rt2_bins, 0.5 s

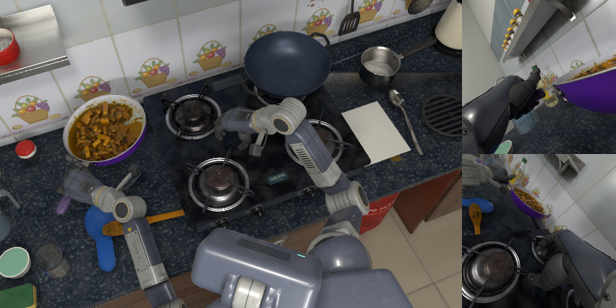R 543 -164 262, 13 11 -99, 76 63 17, 47, tips 15 16 125, 21 78 125, 4 78 125, -12 78 121, -28 80 109. L 656 279 165, 61 36 -70, -45 -57 -69, 0, tips 54 -100 78, 21 -39 74, 5 -38 68, -11 -37 61, -29 -44 67. Base. Camera -138 82 1351, 50 -18 -85, -37 -93 -2

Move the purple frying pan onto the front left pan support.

0 128 128 128 128 128 128 129 128 128 128 128 128 128 128 128 128 128 128 128 128 128 128 101 83 151 136 121 127 255 128 128 128 128 129 127 128 129 127 128 129 126 128 128 127 128 128 128
